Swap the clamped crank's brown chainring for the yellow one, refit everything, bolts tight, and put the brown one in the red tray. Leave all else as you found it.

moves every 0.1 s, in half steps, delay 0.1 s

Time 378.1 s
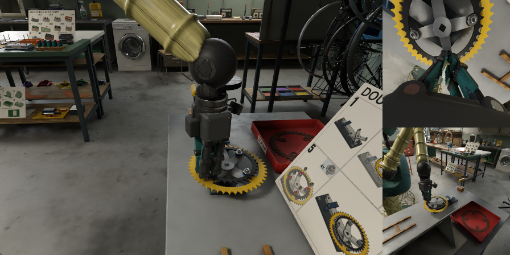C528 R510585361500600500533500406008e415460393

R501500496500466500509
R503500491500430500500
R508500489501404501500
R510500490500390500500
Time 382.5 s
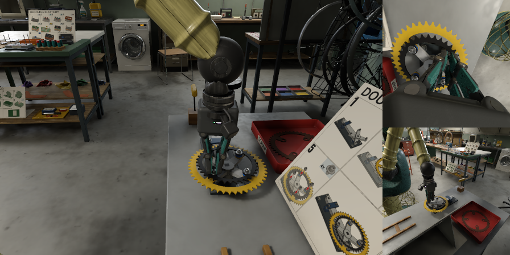C528 R514585366499600501404499529008e422450376

R511500491499616499500e485558603
R510500490499616499500e488562598
R507500487497616500500e489564591
R503500486497614500500e491566584
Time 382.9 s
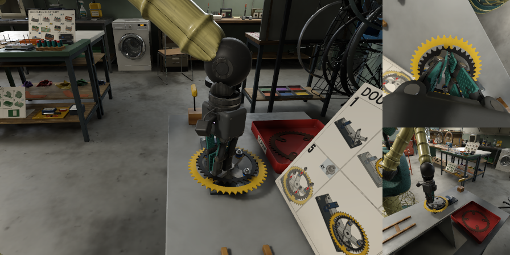C528 R517585364499600501462499592008e420463396

R500500486496604499500e494560572
R498500487497594500500e496552558
R497500489497590500500e497526525
R494500489497588500500e497504503
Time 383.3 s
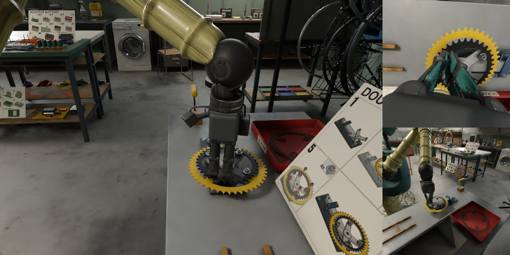C528 R517585361500600500535500594008e420472407

R493500490499588499500e499500501
R491500492500590500500e497494494
R490500493500590500500e497480477
R489500494499588501500e495472470
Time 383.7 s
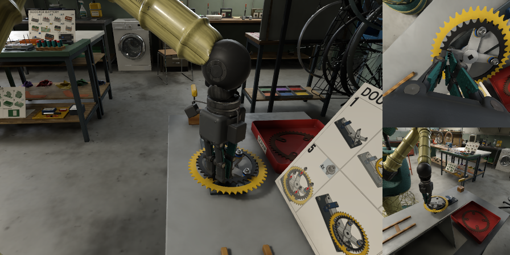C528 R515585360501600500582499558008e419472406

R487500496499588501500e496474473
R487500499501590501500e496478479
R487500499501588501500e496478476
R487500502501586501500e494476475
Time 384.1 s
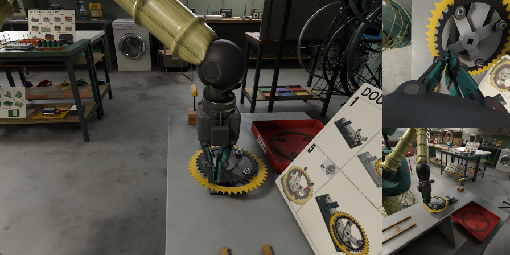C528 R513585359500600500599500486008e418465400

R489500503500586500500e494476472
R489500506500586500500e494478475
R490500507501586501500e494484480
R492500509501584501500e497488483
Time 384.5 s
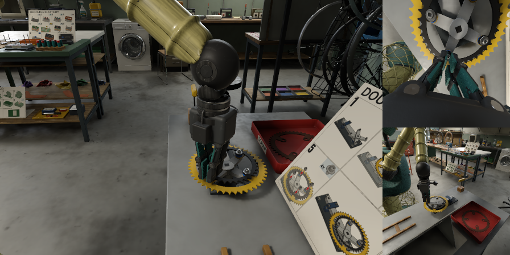C528 R511585360501600500570499428008e416461395

R494500509501576501500e498482476
R496500507501560501500e500490486
R497500503501530501500e500498497
R499500501500508500500
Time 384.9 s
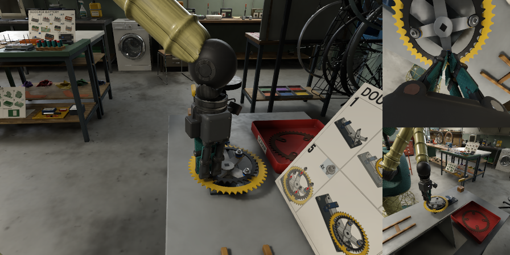C528 R510585361500600500534500406008e415460393

hold
hold
R501500496500466500509
R506500491500428500500
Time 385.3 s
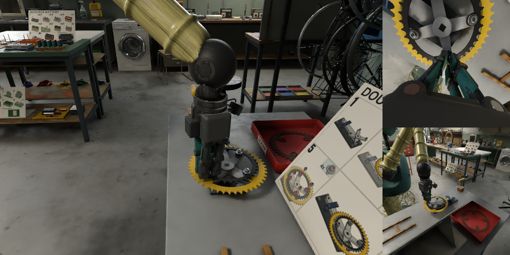C528 R510585361500600500543500409013e416458391

R508500489501404501500
R510500490500392500500
R511498494500386500500e537450388
R513498496500384500500e541456384
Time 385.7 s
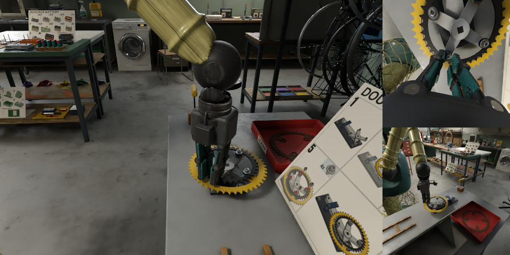C528 R512585359500600500594500467017e423447369

R516498498500384500500e541466386
R514500503500384500500
R513498507500384500500
R511498508500384500500
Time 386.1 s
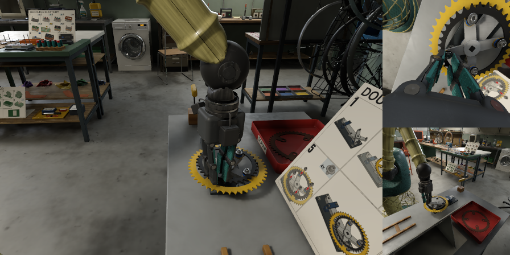C528 R515585360500600500585500552017e432441346

R509500511500384500500
R507500513500386500500e547502395
R503498514500390500500e544506401
R502498513501394501500e529506442
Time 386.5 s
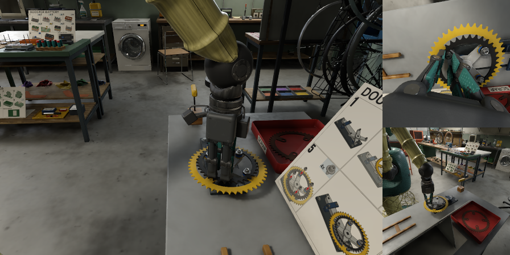C528 R517585362500600500515500599017e442441324

R499500516500396500500e514504480
R494500517500396500500e504502496
R490500513500396500500e499500501
R490500507500398500500e497498503
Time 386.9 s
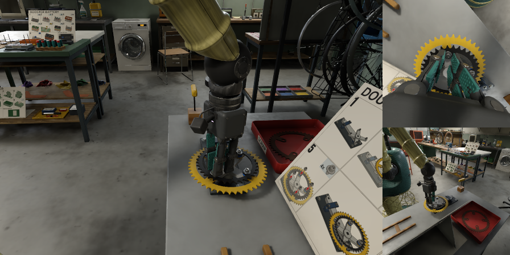C528 R516585365500600500448500585017e443442321

R490500507500398500500e494498503
R487498507500398500500e492496506
R487498504500400500500e489496509
R487498502500402500500e487496510
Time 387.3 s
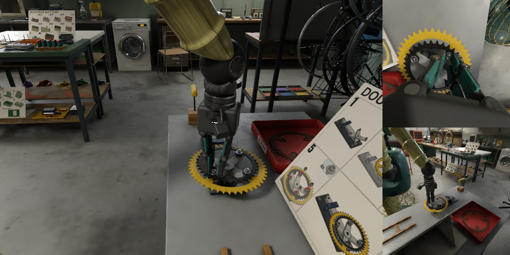C528 R514585366500600500401500515017e442441322

R486500500500402500500e487496510
R486500497500404500500e486496509
R489500494500406500500e486496509
R490498493500406500500e486496511
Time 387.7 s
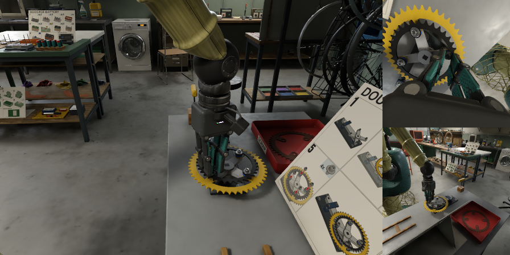C528 R511585366500600500416500445017e439440324

R491498492500408500500e487496510
R493500490500408500500e489496509
R493500490500414500500e490498507
R494500492500426500500e492498506
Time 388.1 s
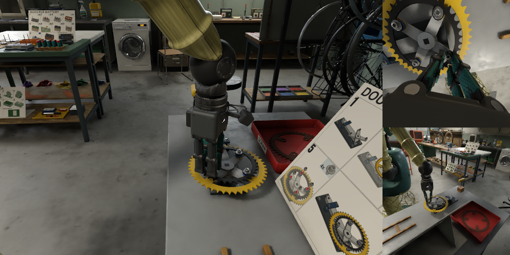C528 R510585364500600500470500405017e436440326

R497500494500450500500e496500504
hold
hold
R500500500500506500491
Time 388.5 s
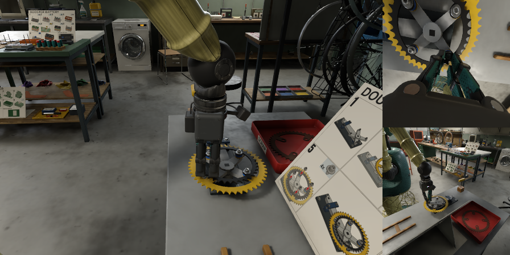C528 R510585363500600500492500400017e435439326

R501498504500534500500
R502498510500568500500
R503498511499594501500e467506599
R509498511500610500497e463512618
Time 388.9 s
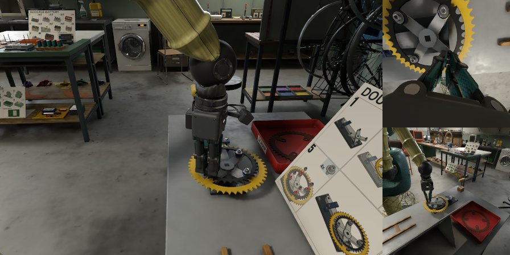C528 R510585365499600500449500414009e431440339

R510500510499616499500e463520621
R513500507499618499500e467528622
R516500504497618500500e470536622
R516500501497616500500e474542618
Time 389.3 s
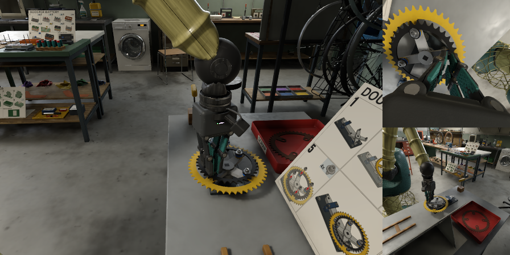C528 R513585366499600501401499485009e425445364

R514500497499616499500e476548613
R514500494499616499500e480554609
R511502491499616499500e485558603
R511502489496618499500e488562598
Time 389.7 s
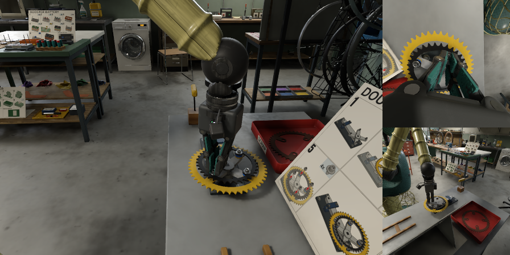C528 R516585365499600501425499567008e421456386

R507502487497618500500e491566592
R506502486497616500500e494568586
R501502484497616500500e494566578
R498502484497614497500e495558562
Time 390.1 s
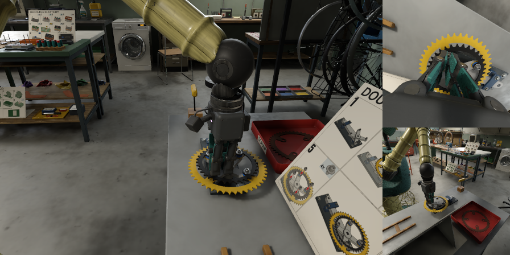C528 R517585363499600501493499600008e420466400

R496502487499604499500e496530533
R494502489497596500500e499502504
R493502490499592501500e496498499
R490502493499590501500e497484483
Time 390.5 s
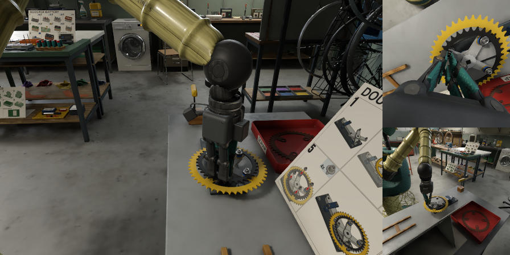C528 R516585360500600501572500570008e420473407

R489500494499588501500e496474473
R490500496500588500500e494476477
R489500497500590500500e493480482
R489500500500590500500e496474473
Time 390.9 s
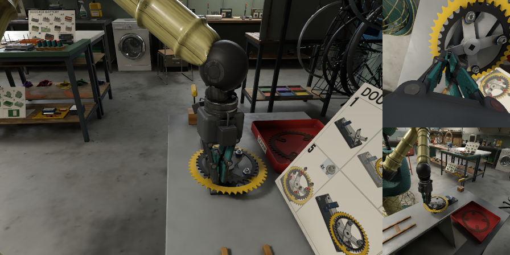C528 R514585359500600500600500509008e418468402

R489500503500588500500e494474472
R489500503501586501500e495472468
R490500504501586501500e496478473
R492500506501586501500e495476470
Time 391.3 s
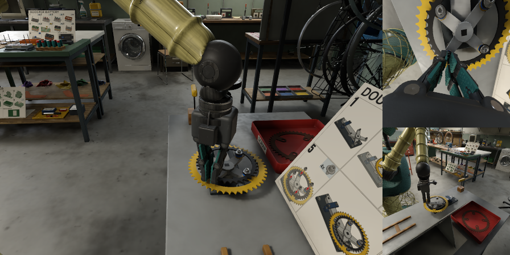C528 R511585360500600500584500446008e417463397

R492500509500586500500e496480476
R493500507500578500500e496488487
R496500507501568501500e497490489
R497500506501544501500e500490486
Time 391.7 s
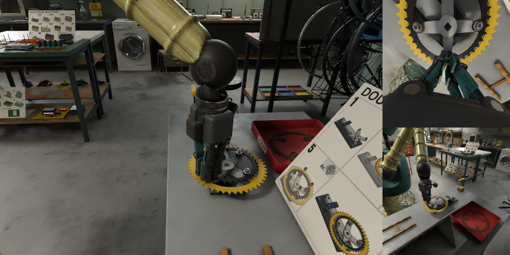C528 R510585361500600500540500408008e415460393

hold
hold
R500500500500500500514
R499496499
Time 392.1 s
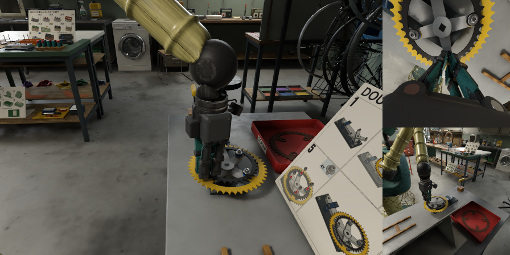C528 R510585361500600500533500406009e415459392

R499486499
R500472500e488478475
R500448500e476464456
R499426499e464462451
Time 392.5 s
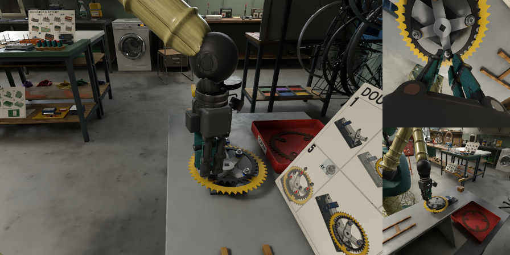C528 R510579361500600500533500406022e412455388

R499400504500496500500e451458441
R499388516500486500540e446456433
R495414554500452500540e457464441
R492454599500416500540e477474452
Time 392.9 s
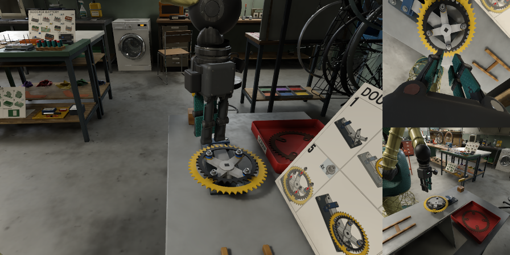C528 R509558366500600500548500413039e402446375

R494484626500396500540e501480459
R494498632500392500540e521484459
R494500629501390501533
R493498627501390501500
